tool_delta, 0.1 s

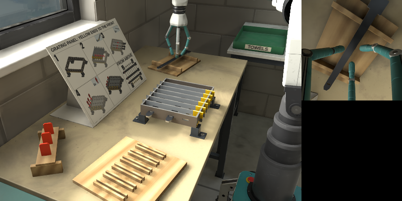R 133 511 1376, 0 100 0, 82 0 -58, 41, tips 0 -25 200, 24 14 200, -24 14 199. Base. Camera 569, 0 49 87, 100 0 0

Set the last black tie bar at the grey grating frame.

R500500509500500500486t500508498i491495498m509494498 B500500500
